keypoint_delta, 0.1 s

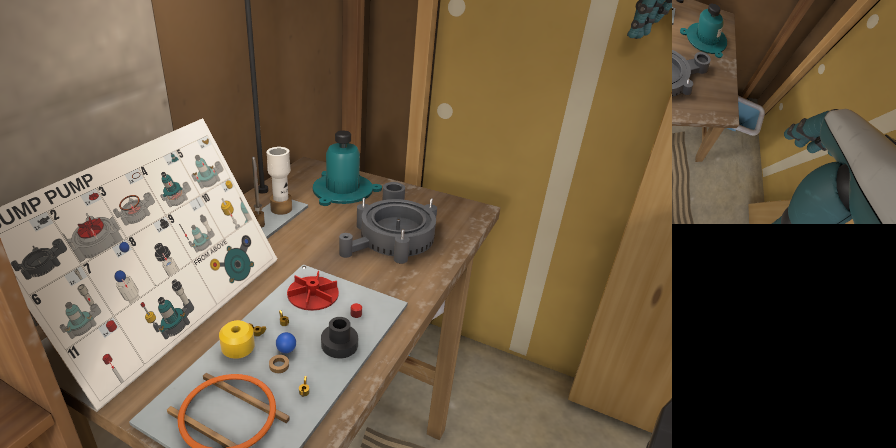R 525 182 869, 0 99 -12, -45 11 89, 96, tips 15 -12 123, 21 106 124, 4 106 125, -13 107 122, -28 104 102. Base. Camera 1410, 0 52 85, 100 0 0

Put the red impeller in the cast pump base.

R528534500490495490507502497
